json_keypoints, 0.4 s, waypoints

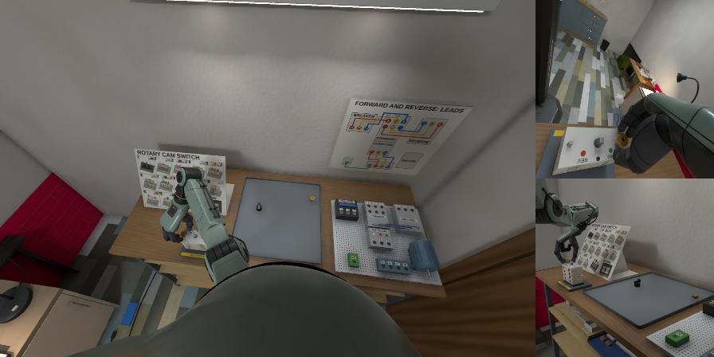R 395 426 112, 0 0 -100, -88 48 0, 30, tips 19 32 148, 31 81 150, 8 81 150, -13 48 80. Base. Camera 103 16 952, 60 13 -79, 21 -98 0
{"arm": {"points": [395.6, 425.7, 231.8, 417.3, 414.3, 111.7, 373.4, 438.0, 111.9], "thumb": [19.0, 31.8, 148.2], "index": [30.7, 80.7, 149.7], "middle": [7.9, 80.9, 149.7], "ring": [-13.5, 48.3, 79.6]}, "base": [0.0, 0.0, 0.000]}

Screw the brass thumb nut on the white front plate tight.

{"arm": {"points": [396.4, 427.7, 231.7, 421.2, 427.4, 111.6, 371.0, 428.5, 111.7], "thumb": [19.2, 31.7, 148.2], "index": [30.6, 80.7, 149.8], "middle": [7.8, 80.7, 150.3], "ring": [-13.5, 48.3, 79.7]}}
